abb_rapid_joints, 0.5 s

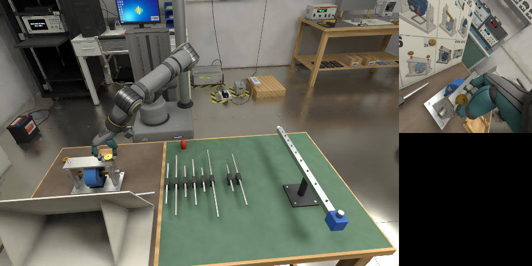R joints 112 -50 87 111 22 54 53, 446 -109 133, 0 1 -100, 15 -99 -1, 21, tips 14 23 104, 18 56 105, 3 57 105. Torso joints 487. Base. Camera 1022 160 637, -80 5 -60, 9 100 -2
MoveAbsJ [111.8,-49.6,86.5,111.1,21.7,53.7,53.4], vmax, fine, tool0;
g_MoveTo 21.1;
Set_thumb [13.5,22.8,104.4];
Set_index [17.6,56.0,104.9];
Set_middle [3.4,56.8,105.4];
Set_torso [487.3];
Set_base [0.0,0.0,0.0];

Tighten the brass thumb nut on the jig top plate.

MoveAbsJ [129.5,-63.0,90.4,90.2,26.3,86.3,85.6], vmax, fine, tool0;
g_MoveTo 23.7;
Set_thumb [13.5,21.7,104.4];
Set_index [17.1,58.0,105.1];
Set_middle [3.2,58.8,105.4];
Set_base [0.0,-0.1,0.0];
